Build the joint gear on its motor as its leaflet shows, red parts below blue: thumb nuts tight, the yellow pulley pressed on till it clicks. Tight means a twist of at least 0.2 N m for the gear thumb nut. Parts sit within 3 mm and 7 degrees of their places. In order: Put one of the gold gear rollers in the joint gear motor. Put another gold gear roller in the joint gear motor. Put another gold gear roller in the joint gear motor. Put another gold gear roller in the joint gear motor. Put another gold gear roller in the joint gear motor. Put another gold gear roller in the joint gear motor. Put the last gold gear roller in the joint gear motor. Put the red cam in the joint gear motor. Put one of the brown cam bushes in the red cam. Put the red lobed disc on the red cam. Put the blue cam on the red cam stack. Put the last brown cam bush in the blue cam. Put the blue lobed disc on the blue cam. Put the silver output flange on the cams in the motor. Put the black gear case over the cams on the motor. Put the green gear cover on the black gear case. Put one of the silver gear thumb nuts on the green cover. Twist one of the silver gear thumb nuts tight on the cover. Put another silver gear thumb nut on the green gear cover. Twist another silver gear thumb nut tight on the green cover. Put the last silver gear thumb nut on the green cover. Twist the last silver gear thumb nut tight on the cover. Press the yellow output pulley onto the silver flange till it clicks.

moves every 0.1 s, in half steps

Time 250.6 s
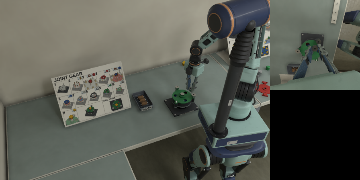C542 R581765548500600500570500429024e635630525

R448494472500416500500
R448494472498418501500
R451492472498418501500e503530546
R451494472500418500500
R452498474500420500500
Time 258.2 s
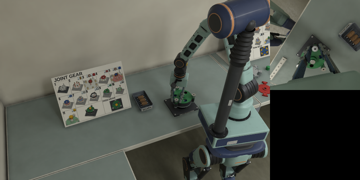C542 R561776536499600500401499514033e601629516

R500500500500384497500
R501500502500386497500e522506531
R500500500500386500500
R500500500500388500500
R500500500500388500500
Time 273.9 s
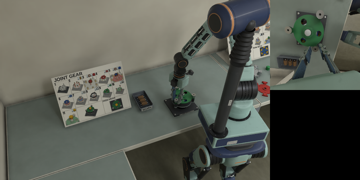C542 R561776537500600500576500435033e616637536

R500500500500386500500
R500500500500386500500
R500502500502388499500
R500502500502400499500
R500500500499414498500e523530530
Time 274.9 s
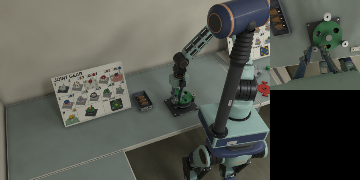C542 R561776537500600500590500544033e625647549

hold
hold
hold
R501500502500508500500
R501500502500536500500
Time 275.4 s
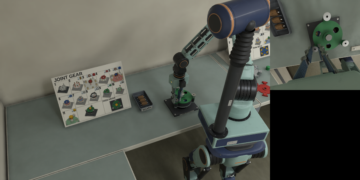C542 R561776537500600500592500539024e625647549

R500500500500570500500
R502500499500594500500
R500500500500608500500e474472467
R500500500500614500500
R500500500501616502500
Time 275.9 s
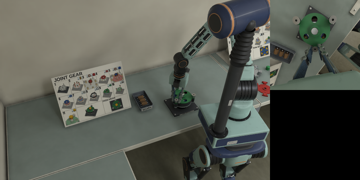C542 R561776537500600500585500448024e619640541

R500500500501614502500
R500500500500612500500
R498500501500614500500
R498500501500614500500
R498500501501614502500e477486470
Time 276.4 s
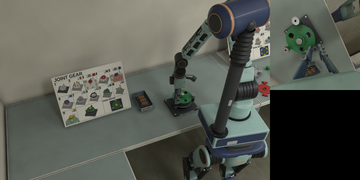C542 R562776536500600499495499400024e611634530

R498498501501614502500
R497498502501612502500
R497498502500614500500
R497498502501616502500
R498498504501614502500
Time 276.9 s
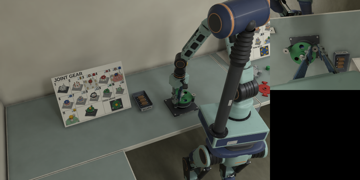C542 R561776536500600500410500457024e605631522

R498498504501612502500
R500498503501614502500
R500498503501614502500
R500498503501616502500
R500498503501616502500
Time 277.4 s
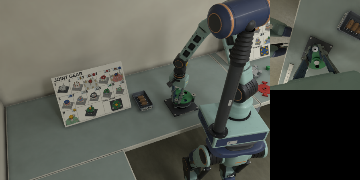C542 R561776536500600500419500559024e599630515

R500498503500612500500
R501498502500614500500e488498481
R501498502500612500500
R501498502500602500500
R501498502500584500500
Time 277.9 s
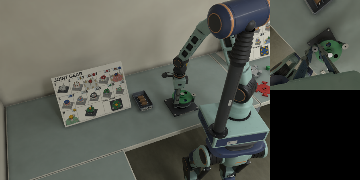C542 R561776537500600500506500600024e595629510

R501498502500550500500
R502498499502518499500
hold
R502498499500500500500
hold
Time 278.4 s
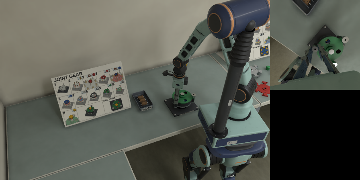C542 R561776537500600500521500598024e594629508

hold
R502498499500500500514
R502498499500500500509
hold
R500500500
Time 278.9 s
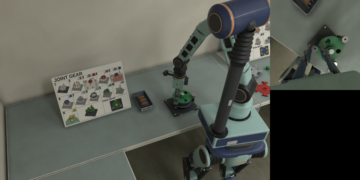C542 R561776536500600500521500598033e594629508

R498500501500494500500
R498500501500464500500
R500502500499430498500
R501502502502404499500
R500500500502390499500
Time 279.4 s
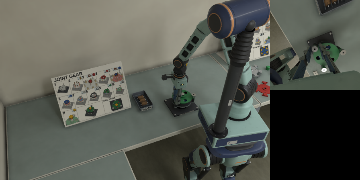C542 R561776537500600501466499594033e596629511

R500500500500388500500
R500500500500386500500
R500500500500386500500e522504528
R500500500499386498500
R500500503500386500500
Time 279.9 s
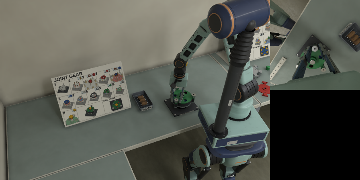C542 R561776537500600500401500514033e601630517

R500500500500386500500
R502500499502388499500
R500502500502386499500
R500502500499386498500e524510534
R500500500499386498500
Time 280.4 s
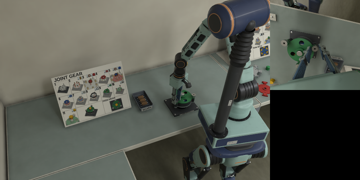C542 R561776536500600500440500420033e606632524

R501500502500386500500
R500500500500384500500
R500500500502386499500e527516538
R498500501502386499500
R500500500500386500500
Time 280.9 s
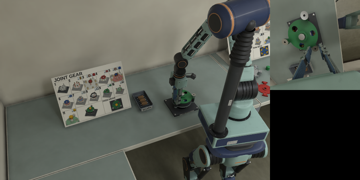C542 R561776537500600500543500410033e613635534

R500500500499388498500
R500502500500388497500
R500502500500386500500
R500500500500386500500
R501500502500388500500e531532540
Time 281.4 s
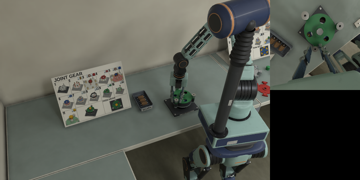C542 R561776537500600500600500494033e621642544

R500500500500400500500
R500500500500416500500
R500500500502450499500
R500502500500482500500
R500500500500498500500
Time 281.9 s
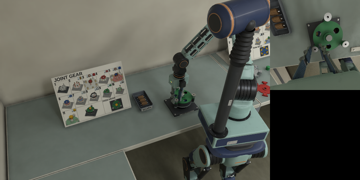C542 R561776537500600500590500544033e625647549

hold
R500500500500500500478
hold
hold
hold
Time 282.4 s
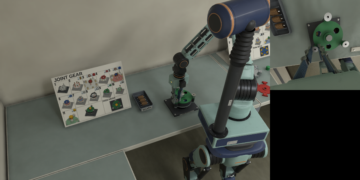C542 R561776537500600500590500544024e625647549

hold
hold
R500500500500506500500
R500500500500536500500
R500500500500570500500e485482481
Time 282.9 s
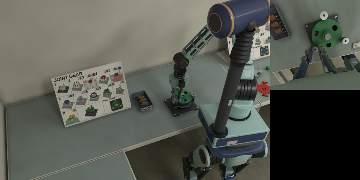C542 R561776537500600500596500527023e624646548

R500500500500596500500
R500500500500608500500
R500500500500612500500
R499500498500616500500
R499498498500614500500
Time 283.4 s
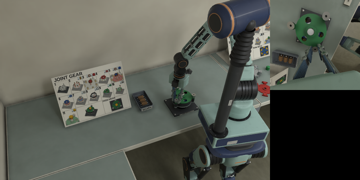C542 R561776537500600500573499431023e617639539

R497498500501614502500
R497498500501614502500e476482466
R497498500501614502500
R496498501501614502500
R496498501501614502500
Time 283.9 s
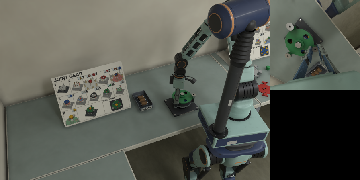C542 R562776536501600500474500404023e610634530

R497498502501612502500
R497498502501612502500
R497498502501614502500
R497498502501616502500
R498498504501614502500
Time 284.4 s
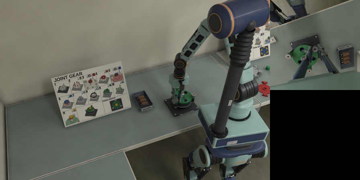C542 R561777536500600499403500477023e603631521

R498498504501614502500
R498498504501612502500
R498498504501612502500
R500498503501616502500
R500498503501614502500e488496479
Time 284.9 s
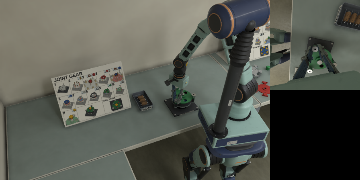C542 R561777536500600500433500575023e598630514

R500498503500614500500
R501498502500612500500
R501498502500604500500
R500498500500588500500
R500498500500552500500
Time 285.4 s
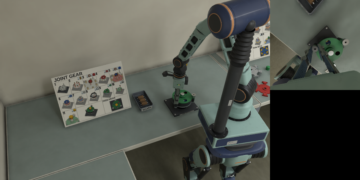C542 R561776537500600500518500598024e594629509

hold
R500498500502502499500
hold
hold
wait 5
R500498500500500500533
